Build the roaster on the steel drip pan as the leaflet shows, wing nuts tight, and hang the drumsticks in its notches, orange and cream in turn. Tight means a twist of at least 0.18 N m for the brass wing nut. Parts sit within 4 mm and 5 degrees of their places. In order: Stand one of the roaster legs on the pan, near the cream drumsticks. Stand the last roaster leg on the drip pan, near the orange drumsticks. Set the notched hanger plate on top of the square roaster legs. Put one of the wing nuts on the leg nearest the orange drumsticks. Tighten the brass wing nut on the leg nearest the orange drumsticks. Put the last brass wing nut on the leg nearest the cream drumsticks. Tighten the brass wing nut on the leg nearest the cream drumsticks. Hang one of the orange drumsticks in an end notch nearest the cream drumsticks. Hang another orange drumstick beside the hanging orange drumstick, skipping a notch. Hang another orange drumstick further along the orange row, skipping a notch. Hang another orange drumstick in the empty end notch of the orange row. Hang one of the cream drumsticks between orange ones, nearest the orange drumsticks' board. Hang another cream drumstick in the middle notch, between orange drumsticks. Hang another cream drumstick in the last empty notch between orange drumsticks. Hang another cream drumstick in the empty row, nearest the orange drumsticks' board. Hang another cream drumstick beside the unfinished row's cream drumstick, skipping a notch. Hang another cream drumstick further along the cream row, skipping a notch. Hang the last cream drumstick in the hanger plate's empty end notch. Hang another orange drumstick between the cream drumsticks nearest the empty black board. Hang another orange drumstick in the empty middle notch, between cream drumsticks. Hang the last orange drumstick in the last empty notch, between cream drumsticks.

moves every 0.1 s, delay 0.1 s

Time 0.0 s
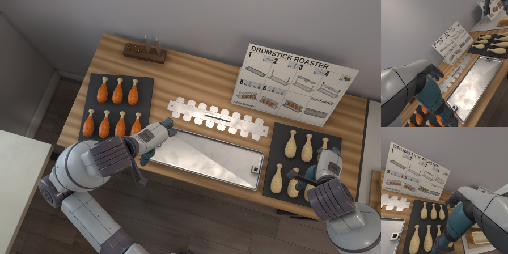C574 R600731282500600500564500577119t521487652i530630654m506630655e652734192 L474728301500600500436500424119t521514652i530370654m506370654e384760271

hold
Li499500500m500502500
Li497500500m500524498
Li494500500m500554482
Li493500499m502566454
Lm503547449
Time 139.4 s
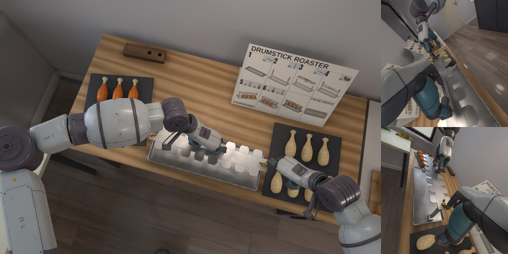C574 R582758281500600501436499577051t521511654i520609654m509555593e647703160 L516760308502600500404502527023t524472633i525411635m509446593e384686289

R481502498499497500500i501496500
R481503507499497500500i501498500
R485502515499497500500
R492502521i501502500
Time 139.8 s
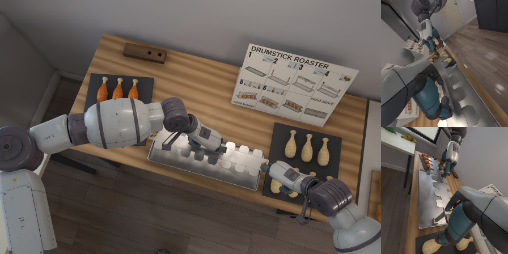C574 R575758278500600500434500575047t521511654i521602655m509555593e647702161 L516760308502600500404502527023t524472633i525412635m509446593e384686289

R499502523500498500500i501504500
R509502520500497500500i500505500
R518501515i500505500
R522502507500498500500i499505500 Lt499502502
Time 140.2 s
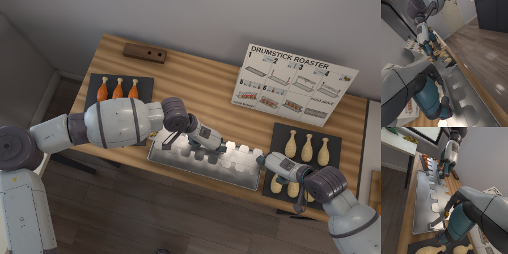C574 R574758286500600500431500572048t522511654i523603655m509555593e645704169 L516760308502600500404502527023t524472633i525411635m509446593e384686289

R522503499500498500500
R517503491500498500500i499499500
R510503486i499497500 Li499495505
R501503483500498500500i499495500e503494484
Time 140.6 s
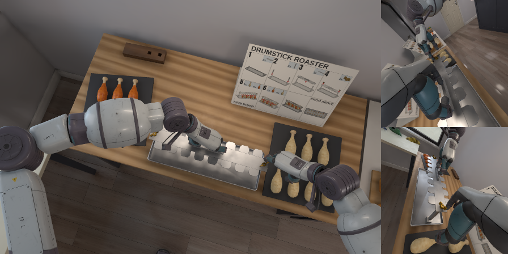C574 R582759285500600500429500570051t521511654i522610655m509555593e646704166 L516760308502600500404502527022t524471633i525411635m509446593e384686289

R492503485i500494500
R484502491499498500500i501494500
R478502498499497500500
R479502509499497500500 Lt499502501
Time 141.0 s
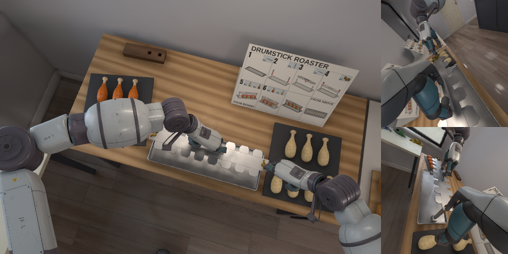C574 R580759279500600501427500569048t521511654i520604654m509555593e647703161 L516760308502600500404502527023t524472634i525412635m509446593e384686289

R484502518499497500500i501502500
R494502523499497500500i501503500
R503503524500497500500i501504500
R512502520i500504500
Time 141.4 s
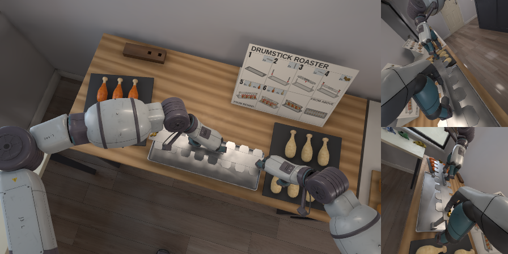C574 R573759284500600500424500565047t522511654i522602654m509555593e645705169 L516760308502600500404502527023t524472633i525412635m509446593e385686289

R517500515500498500500i499504500 Li498494506
R513491509e500494503
R505484505t500501499
R499486504t501505493
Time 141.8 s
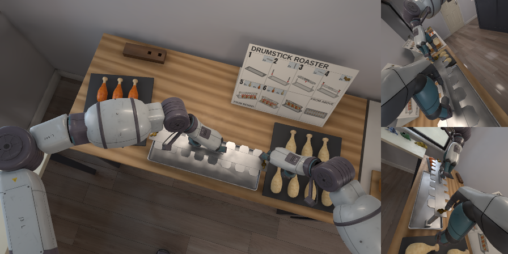C574 R578757290500600500422500563050t521511654i522608654m509555593e644705173 L516760308502600500404502527023t524472633i525412635m509446593e384686289

R495495506t502509486 Li498493505
R493500508t502511481
R492502509
R491503510t501506493
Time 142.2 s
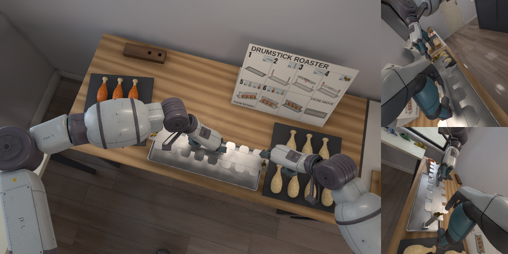C574 R576753291500600500422500563039t523521640i521607654m509555593e644704175 L516760308502600500404502527023t524472634i525412635m509446593e384686289

R491503510t500507498 Lt499501500i498493505
R493504509t500510500
R496504508t500508500 Lt500501500
R498504505t500503500
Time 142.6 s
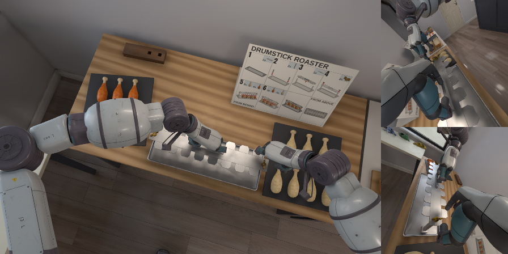C574 R572754294500600500422500563030t524530633i521607654m509555593e643705179 L516760308502600500404502527023t524472633i525412635m509446593e384686289

hold
R500504502
Rt500499500
R501503502t500502500
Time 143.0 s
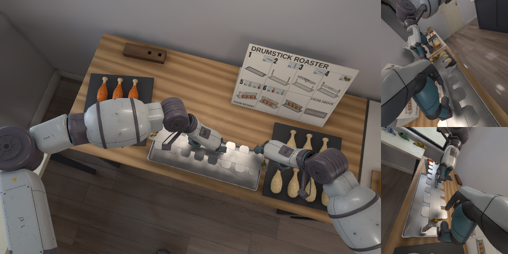C574 R572754295500600500422500563027t524533633i521607654m509555593e642705180 L516760308503600500404503527023t524472633i525412635m509446593e384686289

Rt500504500 Li498493505
Lt500500501
hold
hold
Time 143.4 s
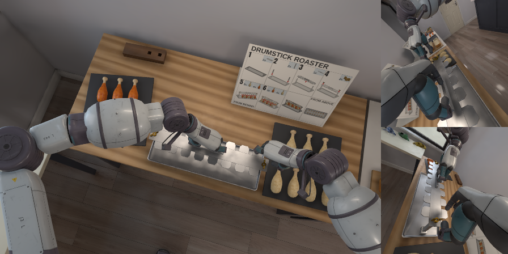C574 R572755295500600500422500563024t524536633i521607654m509555593e642705180 L516760308503600499404503527023t524472633i525411635m509446593e384686289

Rt500499500i500499500
Rt500500499i500493500m500500499 Lt501501500
Rt500497500i500499500m500500501
Rt500501500i500497496
Ri501496491m500500501
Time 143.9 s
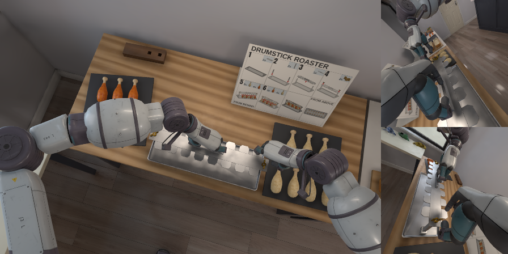C574 R572755295500600500422500563023t524536633i521603654m509555593e642705180 L516760308502600500404503527023t524472633i525411635m509446593e384686289

R499503502i502492486
R498505500i502491485
R497507498t500499500i502491490
R496508498t501497500i502491495 Lt501500500
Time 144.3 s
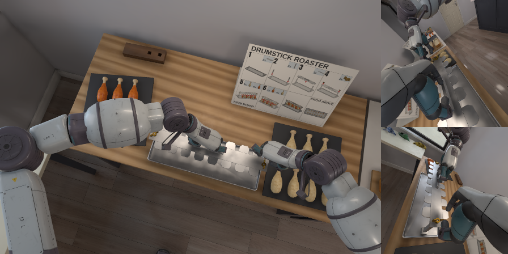C574 R571756294500600500422500563016t524537633i524592637m509555593e642706180 L516760308503600499404503527023t524472633i525411635m509446593e384686289

R497512499t500493500i501490499
R500516501t500493500i501490500
R502518502t500501499i500497499m500500498e500502498
R502516502t501511497i501494497m500499496
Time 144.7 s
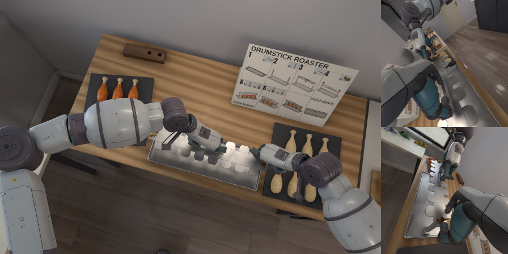C574 R570761293500600500422500563016t524531633i526580635m509555593e642707179 L516760308503600499404503527023t524472632i525411635m509446593e384686289

R501510501500509500500t500502500i500498500m500499500 Li498494506
R501506501500524500500t500501501m500500502
R501502502500533500500t500500502
R501501501500535500500t500499500i500499500 Lt499500500
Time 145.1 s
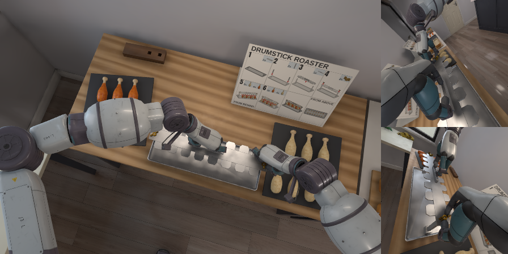C574 R571764293500600500439501579010t524536633i526578635m509554593e643707176 L516760308503600499404503527023t525472632i525411635m509446593e384686289

R500501501500535500500t500505498i501494498m500500497
R501502502501535500500t500501500i500500501m499500500
R501501502501532499500t500503500i500499500m500500499
R500501501500528499500t501504499i500498499m500500496
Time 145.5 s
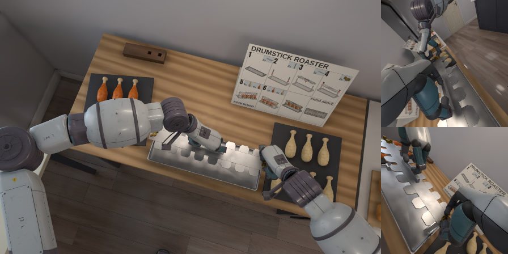C574 R571764292499600500486500599007t524538633i527576635m508554592e644707174 L516760308503600499404503527023t524472632i525412635m509446593e384686289

R500501502500525499500t501503499i500498499m500500496
R500501502500524499500i500498499m500500496
R500501502500524499500i500500501m500500496 Lt500499500
R499500502500525499500t501501500
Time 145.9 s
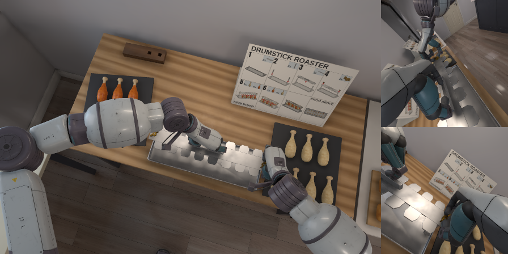C574 R571764292499600500523500597006t523539633i527575634m508554587e642710178 L516760308503600499404503527022t524472632i525412635m509446593e384686289

R499501502499525499500i500501501m500500499
R499501503499525499500t502500500m500500501e490506526
R499501503499524499500m500500503
R499501503499524499500t502501500i499502500m500500503 Lt500501501
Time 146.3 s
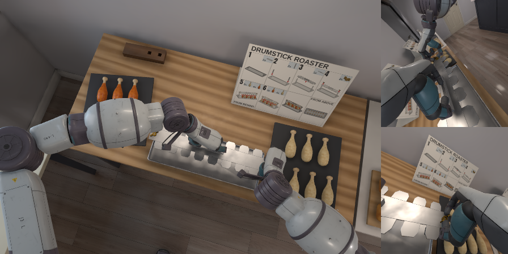C574 R571764291499600500557500582007t522538633i527576635m508554586e639714187 L516760308503600499404503527021t524471632i525412635m509446593e384686289

R498502502499525499500m500500503
R498502502499525499500m500500502e486507528
R499502503499525499500m500500502 Li498492506
R499502503499525499500m500500502e487496529
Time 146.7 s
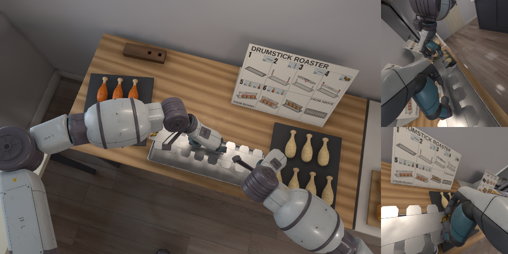C574 R570764291499600501582501557007t520538633i526577635m508554589e634717197 L516760308503600500404503527022t524471633i525412635m509446593e384686289

R499501503499520499500 Lt500502501
R499501504499513499500e491496517
R500501503499509499500e494495512
R500501503499509499500m500500501e495491512
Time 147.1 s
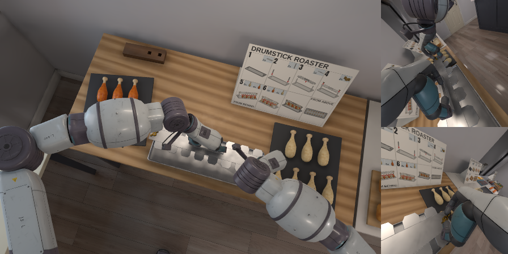C574 R570764291499600501594500535007t519538633i526578635m509554591e630716205 L516760308502600500404503527022t524472633i525411635m509446593e384686289

R500501502500499500500e500501499 L500501502500500500500
Li498492506
Li499494504
R500501502 Lt500499500i499496502
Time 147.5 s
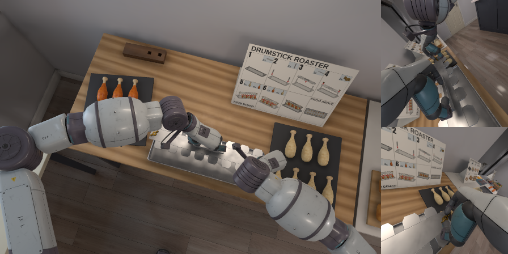C574 R570764291500600501594500535007t520538633i526578635m509554591e630716205 L516759308504600499404504527025t524473634i524409639m509446593e383686289

Li499497502
L501506501i499497501
Li500498500
R500501502499499500500t504500500 Lt500504500i499494499
R500501502500493500500t504498500i500502500e505489495 L501504500i499494499
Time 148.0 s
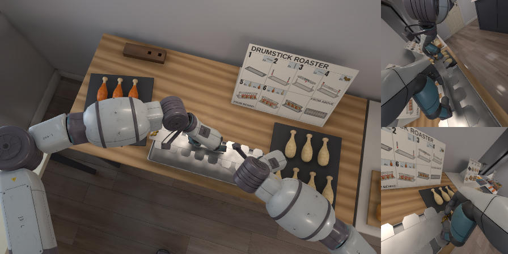C574 R570764291500600501594500535008t520538633i526578635m509554591e630716205 L516759308503600499404503527024t524472634i524409638m509446593e384686289

R500501502500486500500t504494502i499505500m500500501e511480489 L501501500i499494499
R501498502500482500500t504493501i499507500 L501496499
R500496501500483501500t503494501i499506500m500500501 L501491499i500502499
R501491500500488501500t502495500 L500481501i501504499
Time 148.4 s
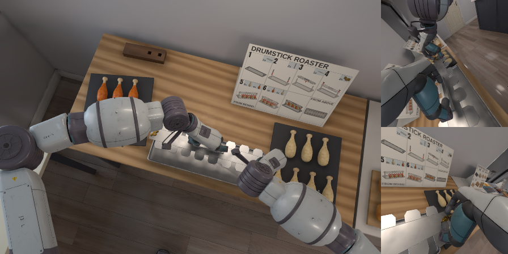C574 R570764292500600501586500551015t523533634i526583635m509554592e633710201 L516759308503600499404503527030t524476634i524403637m509446593e384685289

R500487499500493500500t501498499 L500476500i501504499
R500479499500495500500t500500499e504487496 L500479500e499489499
R499473499500494501500e504484495 L499487500e500491499
R500475500500495501500e504487495 L499494500
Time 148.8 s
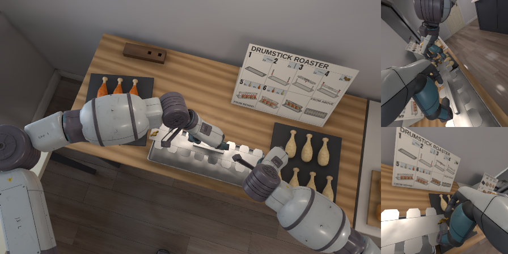C574 R570757292500600501578500563020t525529634i525586635m508554593e636706198 L516750308503600500404503527029t524476633i525407635m509446593e383681288

R500483500500496500500 L500499500
R500493500
hold
hold
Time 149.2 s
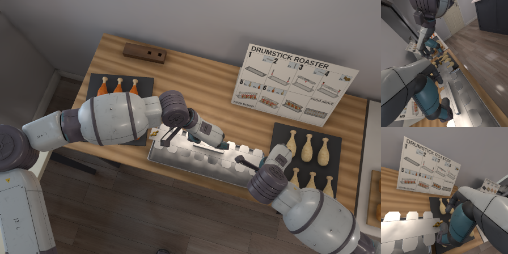C574 R570749291499600501574500567020t524530633i525586635m508554593e637702196 L516748308502600500404503527028t524476633i525407635m509446593e383680288

hold
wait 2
R500501499
R500500498
L501501499
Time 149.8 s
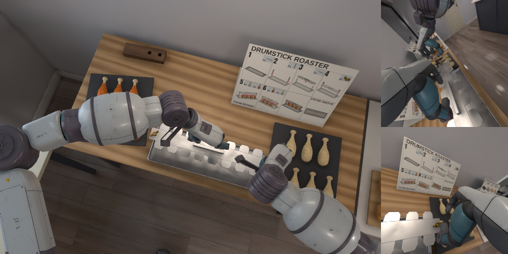C574 R570749291499600501574500567020t524530633i525586635m508554593e637702196 L516748308503600500404503527028t524476633i525407635m509446593e383680288

L501501499
L500501500
hold
hold
Rt500497506i499506508
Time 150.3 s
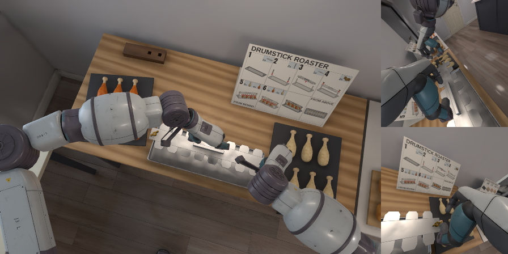C574 R570749291499600501574500567020t524530633i525586635m508554593e637702196 L516748308502600500404503527028t524476633i525407635m509446593e383680288

Rt500485516i497520517
Rt501473519i497534517
Rt498464512i498533508
Rt499473503i500518501
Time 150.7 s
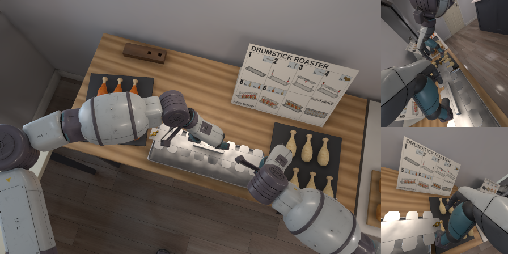C574 R570749291499600501574500567056t525509652i522616654m508554593e637702196 L516748308502600500404503527028t524476633i525407635m509446593e383680288

Rt497486498i500508498
Rt498494498
hold
hold
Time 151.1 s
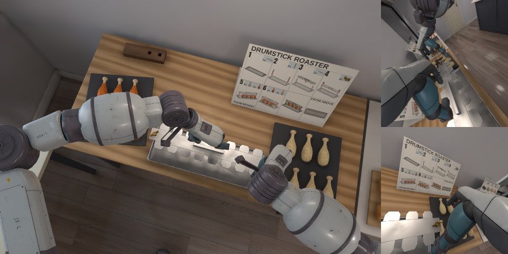C574 R570749291499600501574500567084t521487652i521629653m508554593e637702196 L516748308502600500404503527028t524476633i525407635m509446593e383680288

hold
Lt500501501i499500502
Lt500505508i498493510
Lt501517517i497479517
Lt500529517i498473515
Lt501530510i500473506
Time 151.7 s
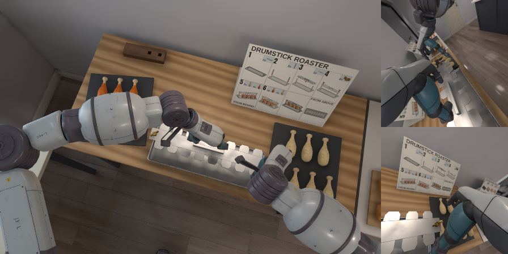C574 R570749291499600501574500567085t521487652i521629653m508554593e637702196 L516748308502600500404503527048t525487647i522391651m509446593e383681288

Lt498521502
Lt497509499i500494499
Lt497503499
hold
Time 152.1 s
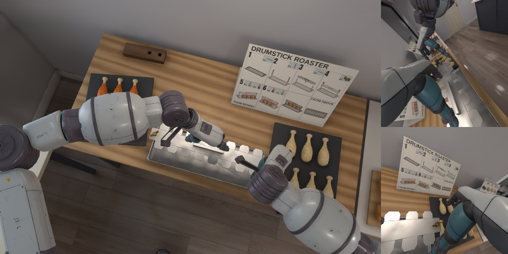C574 R570749291499600501574500567085t521487652i521629653m508554593e637702196 L516748308502600500404503527085t522513652i522370653m509446593e383681288

hold
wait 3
L493502504t500498501i500502501
L485503509501499500500t500494502i500505502
R499500500 L472507516502498500500t500491501i500508501e478503491
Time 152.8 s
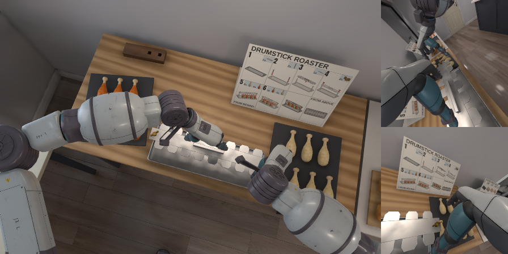C574 R570749291499600501574500567085t521487652i521629653m508554593e637702196 L514749309502600500404502527083t522513652i522372653m509446593e383681288

L461510522503498500500t500490501i500510501e471505487
L454511524503498500500t500490500i500509500e468507485
L452510525503498500500t500490500i500507499e468507484
L452510526503498500500t500490500i500507499e469508483
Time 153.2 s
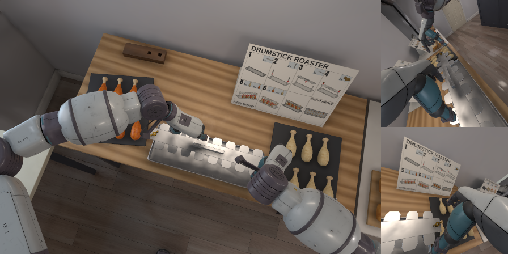C574 R570749291499600501574500567085t521487652i521629653m508554593e637702196 L497753319503600504403502524064t522500654i522386655m509446593e371683283

L453508528503498500500t500489500i500508500e472507483
L453508529503498500500t500490500i500510500e475506484
L453509527503497501500t500490500i500510500e478506485
L454508528503497501500t500491500i500511500e479505485
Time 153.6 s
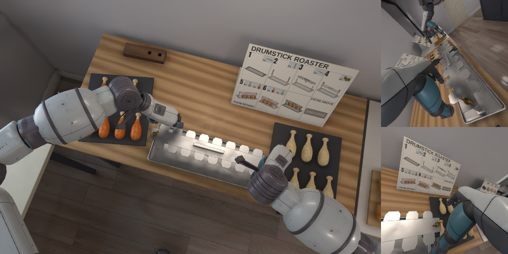C574 R570749291499600501574500567085t521487652i521629653m508554593e637702196 L477757331503600509402501521045t522487654i522396655m509446593e359687276

L455507529503498500500t500501500i500501500e483504487
L454512528503498500500t500493499i501509499m500500498e485507488
L454513529503498500500t500500499i500503500m500499500e486507488
L453514528503498501500t500496500m500500501e488507490
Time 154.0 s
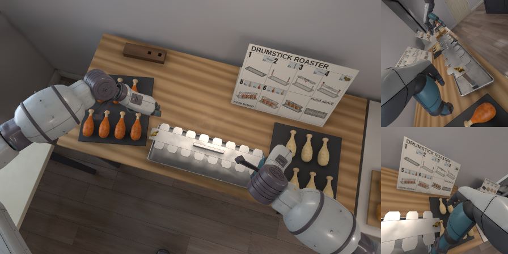C574 R570749291499600501574500567085t521487652i521629653m508554593e637702196 L456760344503599513402501518034t522480653i522406654m509446592e350689269

L452514528504497501500t500495500i500505500m500500501e488507490
L452512528504497500500t500487499i501513498m500500496e489506490
L452510527504497500500t500499500i500499500m500500499e491505492
L453511525503498501500m500500501e493505493
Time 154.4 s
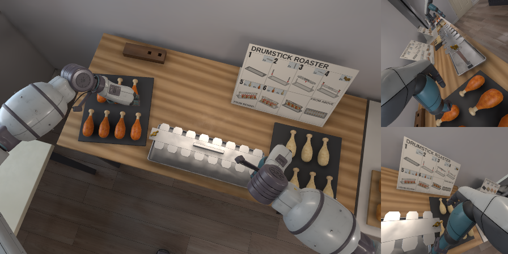C574 R570749291499600501574500567085t521487652i521629653m508554593e637702196 L435766356503598518401500514022t522472653i523414654m509445591e345692265

L453511524503498501500e495506495
L454511526504498500500e497506497
L455516526504497500500e500507500
L460523525503497501500
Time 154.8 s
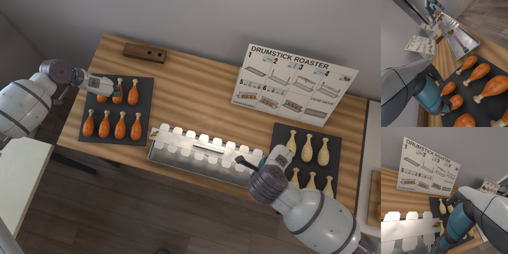C574 R570749291499600501574500567085t521487652i521629653m508554593e637702196 L415771367503597523401500511031t521477653i522406655m509446593e343695263

L467525523503498501500
L481525514
L493520506
L500510501
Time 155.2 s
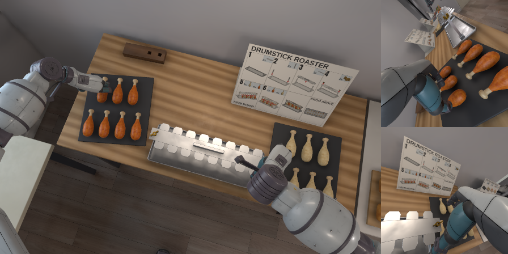C574 R570749291499600501574500567085t521487652i521629653m508554593e637702196 L403781375502597525400500509031t521477653i522406655m509446593e345700264

hold
hold
hold
hold
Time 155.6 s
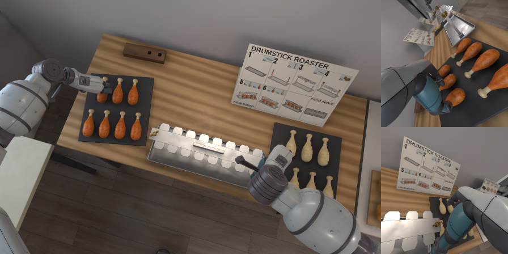C574 R570749291499600501574500567085t521487652i521629653m508554593e637702196 L403783375501597526400499509031t521477653i522406655m509446593e346702265

hold
hold
hold
hold
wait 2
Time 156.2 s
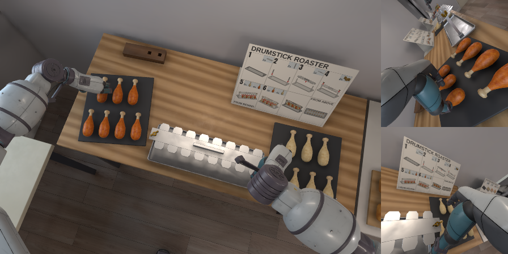C574 R570749291499600501574500567085t521487652i521629653m508554593e637702196 L403783375501597526400499509031t521477653i522406655m509446593e346701265

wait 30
R496498503500497500500t500508502i500491502 L497506500500499500500
R491496506500494500500t500511502i500488502 L494513500
R483494511500489499500t500513501i500486501 L493522501500499500500e502506501
R475491516500484498500t500512500i500489500 L494526501e503508502
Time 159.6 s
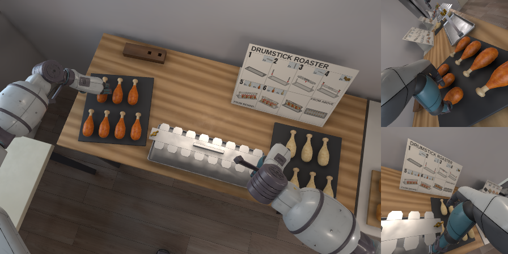C574 R568748292499600500571500570075t521493653i521621654m508554593e636702197 L402786375501597526400499508031t521477653i522406655m509446593e346703265

R472489519500482498500t500510500i500490500 L496523500500499500500e502509500
R472488519500482499500t500510500i500490500 L497517500t500497500i500502500e502507500
R471488517501481499500t500511500i500489500 L499508500t500494500i500505500e501503499
R471488516501481499500t500511500i500489500 L500504499i500501500e501501501
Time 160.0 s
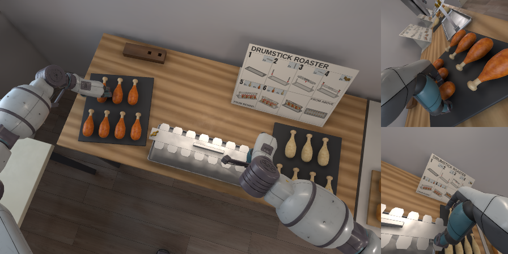C574 R557744300502600500551499586053t521507653i522607654m508554593e633700205 L400795376501597526400499506030t521477653i522406655m509446593e347706265

R471488517501481499500t500510500i500489500 Lt500496500
R472488519501481499500t500510500i500495500 Lt500496500
R473488519500482499500t500509500i500495500e490493516
R473488518500482499500t500502500i500496500e490492515 Lt500496500
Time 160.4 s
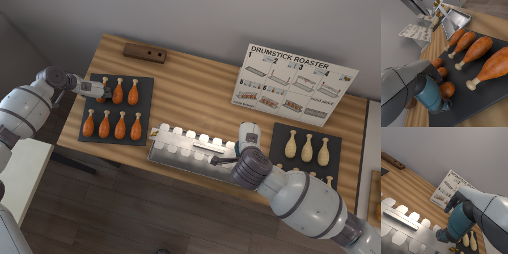C574 R545738307505600502524497597034t521520653i522594654m509554593e629698212 L400796376501597526400499506024t522471653i522408655m509446593e347706265

R473488518501481500500t500503500e490494514 Lt499500500i500502500
R473489518501481500500t500501500e490496515 Lt500497499i500506499m500500499
R473488519501481500500t501506499i501494499m500500497e487496517 Lt500493498i501510498m500501496
R471487521501481499500t500501500i500499500m500500501e486496518 L500498500t501490498i501512498
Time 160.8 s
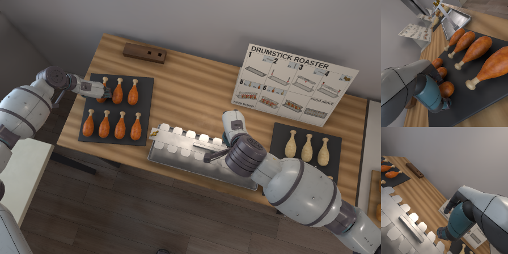C574 R533733315506600503496497600028t521525653i522591654m509554593e624694220 L400796375501597526400499506021t521469653i522409655m509446593e347706266

R471487521502482499500t500503500i500497500m500500501e485495518 L500490500t501490498m500500496
R471489519501482500500t500498501i500502501 L502483498501500499500t501490498m500500496
R472487517501481500500t500499500 L509471494504501498500m500500496
R472488516502481500500i500502500 L517465488508503498500m500500496
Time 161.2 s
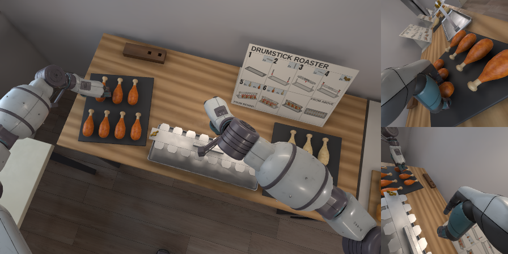C574 R520728325507600506469496595024t522527653i522588654m509554593e617692228 L400792375501596526400499506019t522468653i522411654m509446587e346705264

R472488516503482500500 L528469482513505497500t500489498m500500496
R472488517502482500500 L536477478516506495500e476492474
R472489517502481500500 L539481476517506495500m500500496e479494477
R472489517502481500500e480497517 L540479477517506495500e482496479
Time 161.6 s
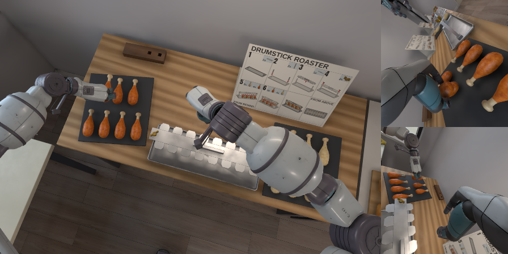C574 R508722332506599510443495582026t522526653i522590655m509554593e608692236 L412779369507590543401502513019t521468653i522411654m509446582e337700255

R473490517502482500500e478498518 L541479478518506494500e486499482
R473487517502482500500e475498519 L542478479518506494500t501490498m500498499
R472489517501482500500e472501520 L541481478518507495500
R473488518502482500500e470500520 L541482478518507495500
